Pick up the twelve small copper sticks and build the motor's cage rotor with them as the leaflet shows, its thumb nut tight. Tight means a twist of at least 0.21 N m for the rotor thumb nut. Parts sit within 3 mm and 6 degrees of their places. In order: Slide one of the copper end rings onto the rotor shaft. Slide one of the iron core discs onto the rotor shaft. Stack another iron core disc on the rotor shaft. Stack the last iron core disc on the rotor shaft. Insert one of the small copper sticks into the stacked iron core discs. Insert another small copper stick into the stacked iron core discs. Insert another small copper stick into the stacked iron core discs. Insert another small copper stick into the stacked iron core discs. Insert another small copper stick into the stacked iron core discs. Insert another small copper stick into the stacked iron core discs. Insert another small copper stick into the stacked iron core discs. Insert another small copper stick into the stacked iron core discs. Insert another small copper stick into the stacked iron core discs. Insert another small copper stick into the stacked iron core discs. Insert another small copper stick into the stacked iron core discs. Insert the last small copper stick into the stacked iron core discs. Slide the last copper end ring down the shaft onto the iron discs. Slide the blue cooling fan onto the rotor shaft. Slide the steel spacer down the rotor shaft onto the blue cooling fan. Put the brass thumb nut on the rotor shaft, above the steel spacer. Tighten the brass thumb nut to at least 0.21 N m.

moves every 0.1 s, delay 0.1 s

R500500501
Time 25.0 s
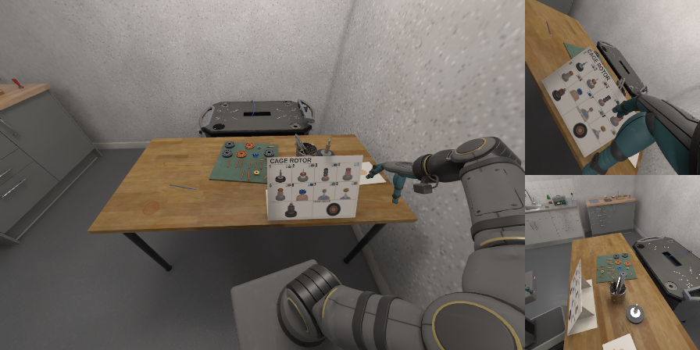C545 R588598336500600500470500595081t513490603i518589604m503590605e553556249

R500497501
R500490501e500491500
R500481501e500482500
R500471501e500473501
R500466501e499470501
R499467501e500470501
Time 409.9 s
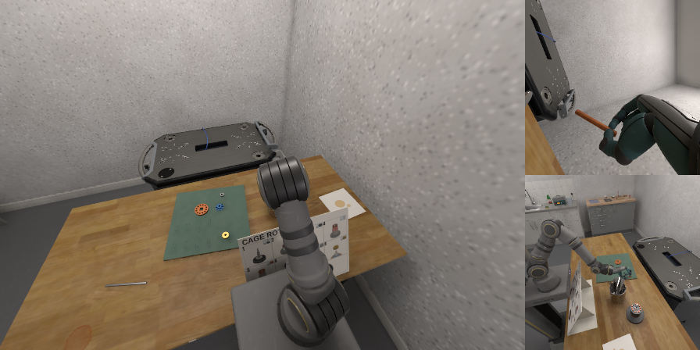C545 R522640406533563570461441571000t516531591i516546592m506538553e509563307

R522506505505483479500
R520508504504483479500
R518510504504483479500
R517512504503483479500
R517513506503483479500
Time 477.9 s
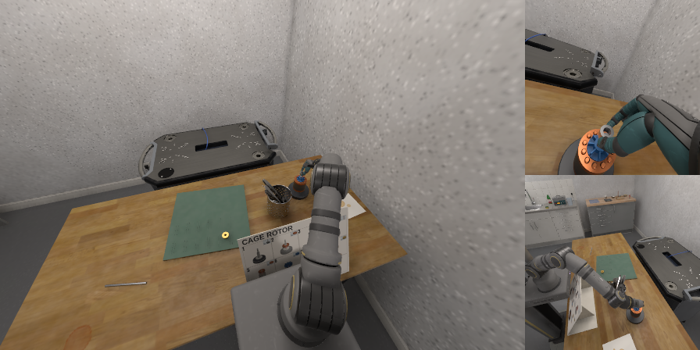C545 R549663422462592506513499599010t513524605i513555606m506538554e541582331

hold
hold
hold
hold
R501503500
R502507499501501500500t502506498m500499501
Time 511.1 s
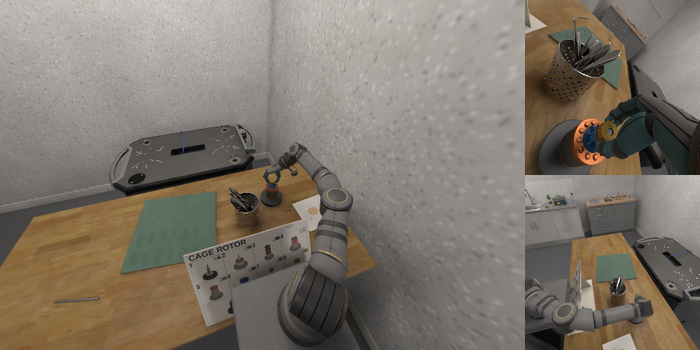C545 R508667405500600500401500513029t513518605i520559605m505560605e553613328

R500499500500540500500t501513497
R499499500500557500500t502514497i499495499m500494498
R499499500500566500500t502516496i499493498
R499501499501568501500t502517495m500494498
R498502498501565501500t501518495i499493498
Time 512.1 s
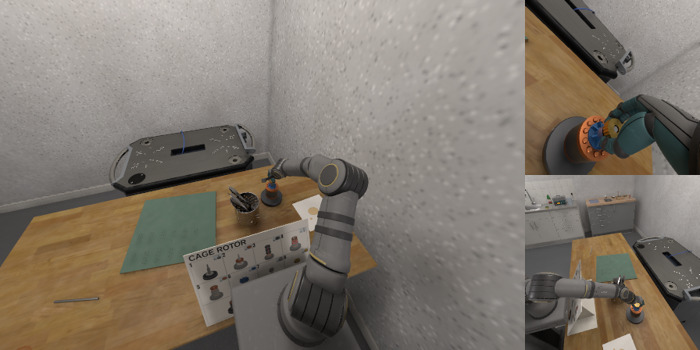C545 R508669404500600497497503600018t512526603i520556605m505557604e533574321

R502492504503581498500t502506499i499495499m500496499
R501493503503582498500t500505499i499496499m500498499
R501493502502581498500t499505499i499498500m500500499
R500494500501572498500t499505499i499499500m500501500
R500495499500559498500t500505499i499500500m500501500
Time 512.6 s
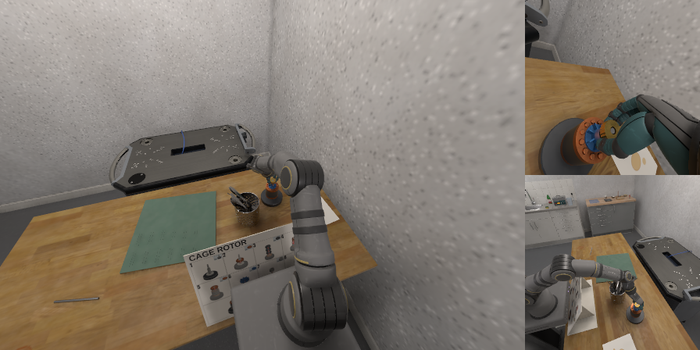C545 R509668405499600499585501553024t512520605i520556605m505556605e516584327

R499496498500539499500t502505499
R499497498500522499500
Rt502504499i500499499
R500498498t502505499
Rt501507499i500497499m500497499
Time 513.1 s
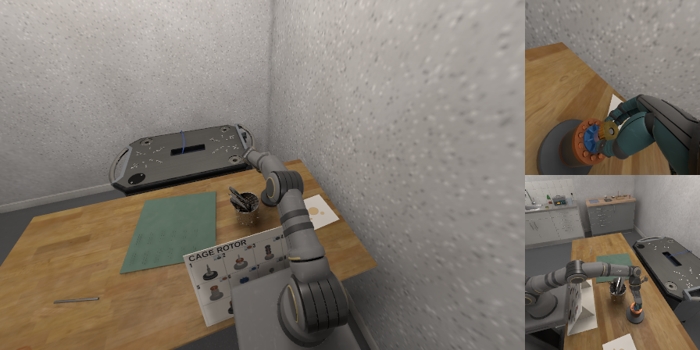C545 R508667405500600500599500512027t513519605i520558605m505559606e511594330

Rt501511498i499495499m500495499
Rt501515497i499492499m500493498
hold
Rt500508498i499495499m500496498
R500498499500498500500t500501500i500500499m500499500
R500498499500495500500t500499500i500501500m500501500
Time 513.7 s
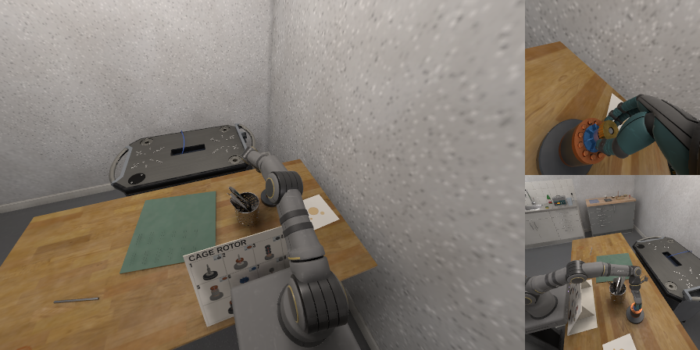C545 R508667405500600500599500512026t513520605i520558606m505559606e511594330

R500498499500489500500t500498500i500502500m500502500
R501499500500478500500t500498500i500502500m500502500e512477494
R501500500500458501500t500497500i500503500m500503500
R501499501500439501500t500494500i500505500m500505500
R500499500499426501500i500504500
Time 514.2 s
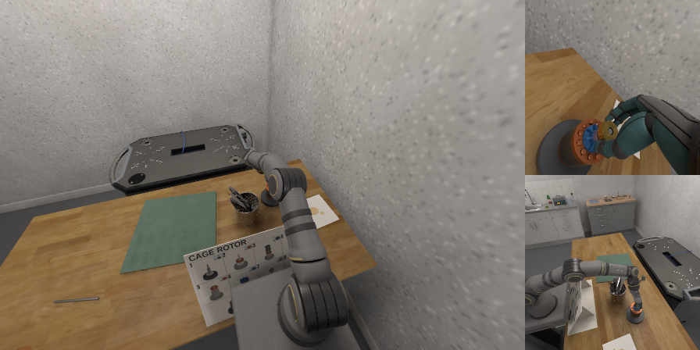C545 R509667405501600500593500538032t513517605i521562606m505562606e515584327

R500499498499420501500t500497500e539458476
R499500497499418501500
R499501496499419501500
R499501497500425501500
R500500499501432501500
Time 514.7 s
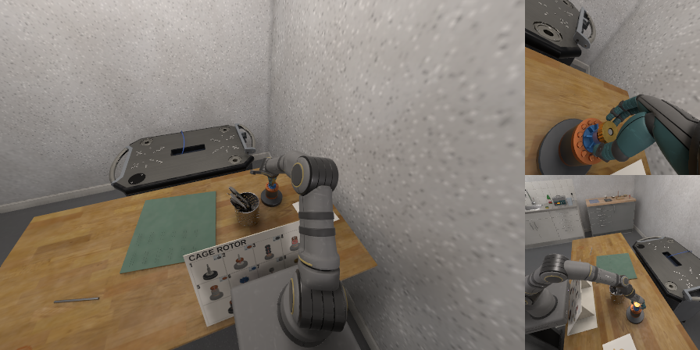C545 R508668404501600497516502599040t513513605i520565606m505566606e532573321

R500498501502437502500
R501495503502438502500
R503493504502437503500
R504492505501431503500
R504495503500427504500
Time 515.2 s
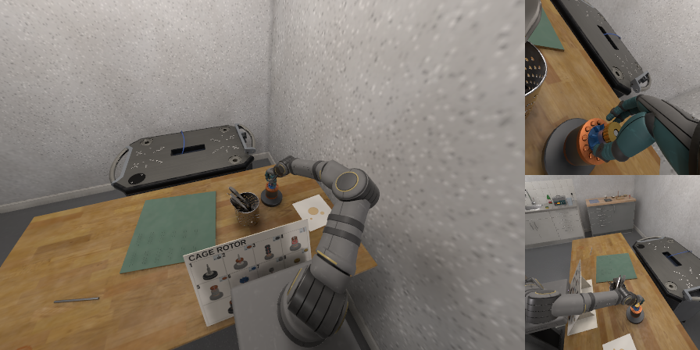C545 R507668404503600499437503578040t513513605i520565606m505566606e560596322

R503498501500432504500
R502501499500443504500
R500501498500462503500
R500501498
hold
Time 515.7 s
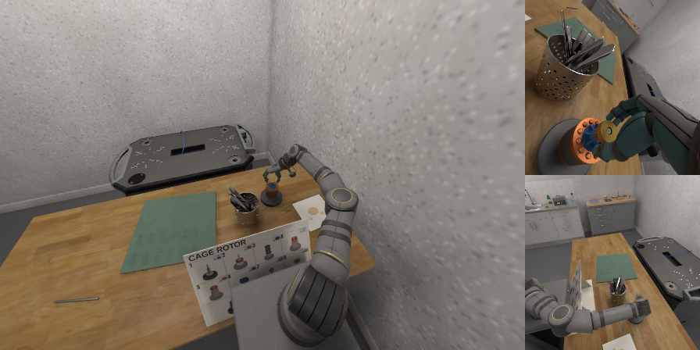C545 R508667405500600500401500513040t513513605i520565606m505566606e552612329

hold
R500500500500499500500
hold
hold
R500499500500501500500t500505500i500497500m500497500
R500499500500502500500t500507500i500494500m500494500
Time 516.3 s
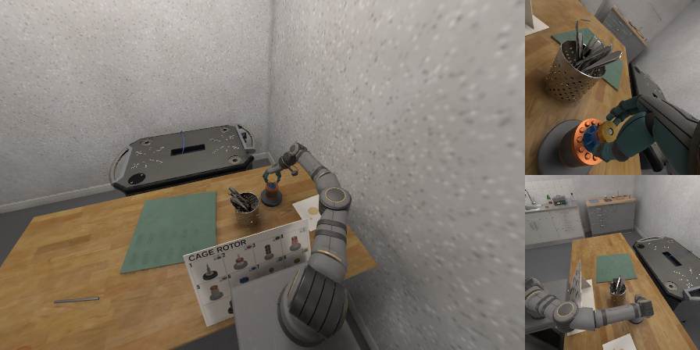C545 R508667405500600500400500509040t513513605i520565606m505566606e551613329

R500499500500504500500t500507500
R500500500500506500500t500506500i499494500m500494500
R500500500500512500500t500505499i499498500m500498499e514497494
R500500500500521500500t500511497i499496499m500496498
R500499500500539499500t501512497e533480479
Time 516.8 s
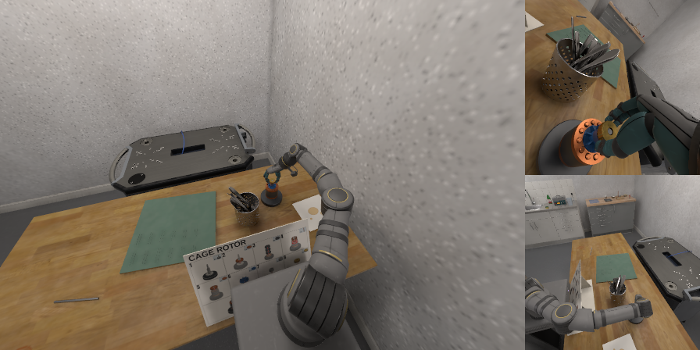C545 R508667405500600500401500517028t513519605i520559606m505559606e554611328

R500499500500557499500
R499499500500566500500t502514496i499495498m500495498
R499500499501568501500t501515496i499494498m500494498
R499501498501566501500t501518495i499492498m500493498e456415492
R499501498501563501500t502520494i499491498m500492498
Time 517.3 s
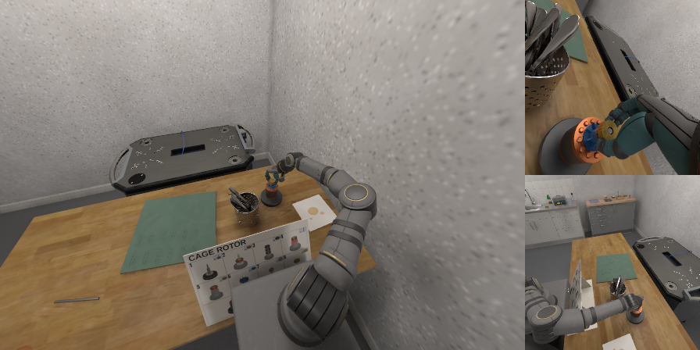C545 R508667405502600499437502578025t512520604i520558605m505558604e557590321

R500500499501562501500t504521494m500491498
R501497501502566501500t506518495
R501492503503572500500t504512497m499494499
R501492504503578499500t504508498i499495499m499495499e436498506
R501492504503581498500t502506499i499495500m500496499e449517513
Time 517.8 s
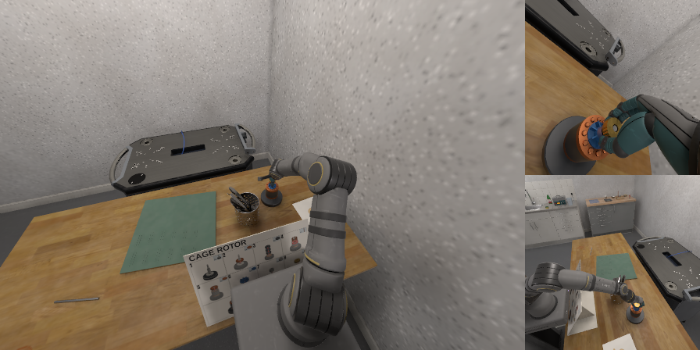C545 R508669404500600497517503599018t513526604i520557605m505556605e527574321

R501493503503582498500t501505499i499497499m500498499e458532519
R501493502502581498500t500504499i499498500m500500499e461545523
R500494500501572498500t500505499i500499500m500501500e467550522
R500495499500559498500t501505499i499500500m500501500
R499496498500539499500t502506499i500501500
